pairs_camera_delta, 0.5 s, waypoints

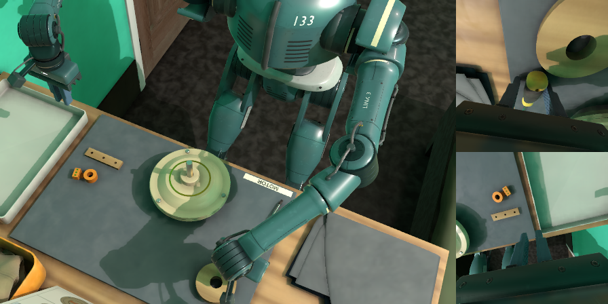R -386 -128 1168, -4 55 83, -90 -38 21, 15. L 44 243 1131, 18 20 96, -86 -44 25, 42. Base. Camera 1104, 4 -55 -83

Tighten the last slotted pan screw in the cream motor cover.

R: position x=+1 y=+0 z=+1 rotation rx=-0.1 ry=+0.1 rz=+0.5 | L: position x=+2 y=-5 z=+3 rotation rx=+0.1 ry=+0.0 rz=+0.0 grip=-3 | base forward=+0 left=+0 turn_left=+0.0
